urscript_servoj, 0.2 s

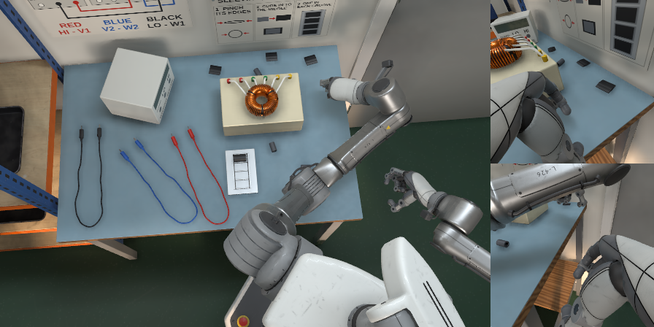R joints 39 45 -75 121 36 -36 65, 458 19 32, -33 47 -82, 81 58 0, 27, tips 15 21 122, 17 81 123, 7 47 80, -11 43 71. L joints 33 1 -10 75 -35 -110 125, 676 295 47, 37 14 -92, 36 -93 1, 28, tips 15 -20 123, 17 -81 124, 7 -47 80, -11 -43 71. Torso joints 751. Base. Camera -28 172 1382, 25 17 -95, 52 -85 -2
servoj([0.6803, 0.7882, -1.3055, 2.1112, 0.6232, -0.6212, 1.1400]) # right
rq_move(189) # right
set_thumb([0.015, 0.021, 0.122]) # right
set_index([0.017, 0.081, 0.123]) # right
set_middle([0.007, 0.047, 0.080]) # right
set_ring([-0.011, 0.043, 0.071]) # right
servoj([0.5763, 0.0208, -0.1729, 1.3029, -0.6160, -1.9131, 2.1834]) # left
rq_move(186) # left
set_thumb([0.015, -0.020, 0.123]) # left
set_index([0.017, -0.081, 0.124]) # left
set_middle([0.007, -0.047, 0.080]) # left
set_ring([-0.011, -0.043, 0.071]) # left
set_torso([0.751])
set_base([0.000, 0.000, 0.0000])

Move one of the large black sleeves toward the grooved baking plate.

servoj([0.6800, 0.7885, -1.3056, 2.1123, 0.6231, -0.6212, 1.1401]) # right
rq_move(190) # right
set_thumb([0.014, 0.021, 0.122]) # right
set_index([0.016, 0.080, 0.123]) # right
servoj([0.7010, 0.0674, -0.1006, 1.0370, -0.5850, -1.8276, 2.3234]) # left
set_thumb([0.014, -0.020, 0.123]) # left
